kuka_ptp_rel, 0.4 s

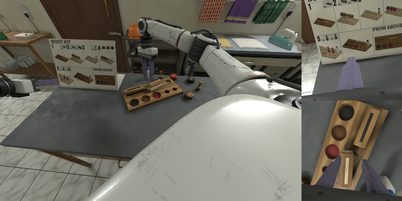R joints 88 41 -80 50 93 -106 -77, 541 -377 903, -21 13 -97, 98 -5 -21, 54. L joints 74 20 -61 50 88 -45 -30, 769 65 953, 59 -60 -54, -71 -70 0, 0. Torso joints 312. Base. Head -40 49. Camera 130 -50 1278, 51 -42 -75, -64 -77 0

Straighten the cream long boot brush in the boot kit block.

R: PTP_REL {A1 0.36, A2 -10.10, A3 -2.39, A4 -27.98, A5 -2.83, A6 -4.93, A7 -22.72}
R: GRIP(56.2)
